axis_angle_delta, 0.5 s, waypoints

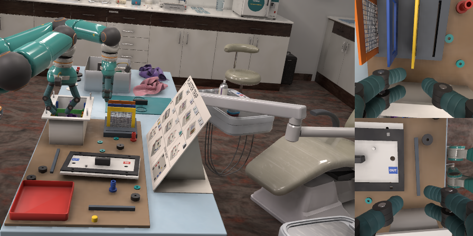R 400 -102 199, -4 2 -100, -100 0 4, 24, tips 0 -21 145, 12 20 147, -12 20 146. L 538 171 155, -2 2 -100, 1 -100 -2, 18, tips 0 18 145, 12 -17 146, -12 -17 146. Base. Camera 571 -1431 720, 14 92 -37, 99 -11 10

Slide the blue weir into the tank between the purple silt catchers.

right position: 0.0 0.0 0.0; gripper: 2.5; thumb: 0.0 0.0 0.0
left position: 7.9 4.3 -1.4; rotation: -0.74 -0.47 0.48 1.2; gripper: 2.2; thumb: 0.0 0.3 0.0; index: 0.0 -0.1 0.0; middle: 0.0 -0.1 0.0
base: 0.0 0.0 0.0
